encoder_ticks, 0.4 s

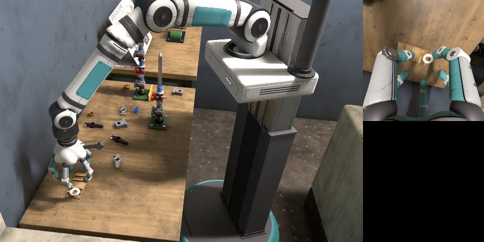R joints -12 72 67 0 42 -21, 694 135 86, 0 0 -100, 84 54 0, 71, tips 0 -44 146, 42 -14 146, 25 35 147, -26 35 147, -41 -13 147. Torso joints 852. Base. Camera 618 1004 937, -26 -76 -60, -96 28 6
1912,2862,2807,2046,2522,1812,71,0,-44,146,42,-14,146,25,35,147,-26,35,147,-41,-13,147,852,0,0,2048

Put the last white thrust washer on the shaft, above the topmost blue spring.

1913,2869,2802,2046,2519,1811,71,0,-43,147,41,-14,147,26,35,146,-26,35,147,-41,-14,146,852,0,0,2048
